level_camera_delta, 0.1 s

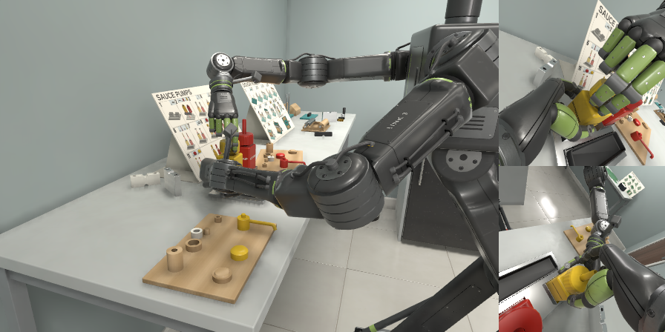R -52 226 900, 0 100 0, 15 0 -99, 68, tips 15 5 125, 23 88 126, 6 88 126, -10 40 66, -21 39 60. L -57 295 895, 42 32 85, 90 -3 -44, 51, tips 15 -14 124, 24 -80 125, 6 -80 126, -10 -43 56, -22 -42 51. Base. Camera 372, 0 31 95, 100 0 0

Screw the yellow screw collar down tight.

R498499502501496501494t500503500i500497500m500496500r500500500l500500500 L500500500500500500486t501480496i499510499m499512497r500501500l500500500 B500500500
